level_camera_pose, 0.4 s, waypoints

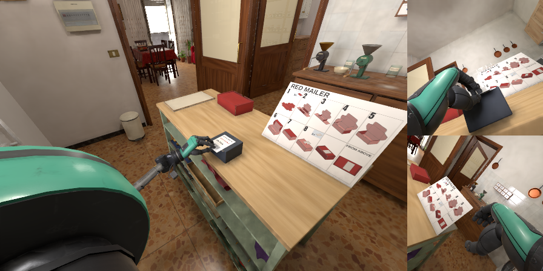R 472 178 134, 16 88 44, 31 -47 83, 49, tips 15 14 124, 21 79 126, 4 79 125, -13 80 122, -27 82 109. L 10 454 535, 89 36 27, -30 93 -22, 0, tips 15 -41 124, 24 -52 125, 7 -55 125, -10 -40 64, -21 -39 57. Base. Head 41 32. Camera 1351, -3 59 81, 100 6 0
R618544283516588544531453583049t500500500i500500500m500500500r500500500l500500500 L502614384589536527470593478000t500500500i500500500m500500500r500500500l500500500 B500500500 E500500

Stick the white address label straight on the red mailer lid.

L501613382589536527469593478000t501489496i498507497m499507497r500500495l501499497
